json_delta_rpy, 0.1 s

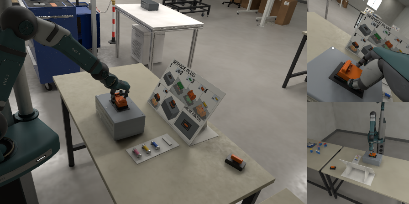R 75 562 150, -20 11 -97, 34 94 3, 25, tips 15 18 124, 16 72 125, 6 45 63. Base. Camera 830 -169 816, -51 67 -54, 76 65 9

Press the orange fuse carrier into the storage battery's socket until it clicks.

{"arm": {"grip": 0.10, "thumb": {"thumb_x": 1.1, "thumb_y": 11.0, "thumb_z": -4.0}, "index": {"index_x": 2.0, "index_y": -11.0, "index_z": -4.0}}}
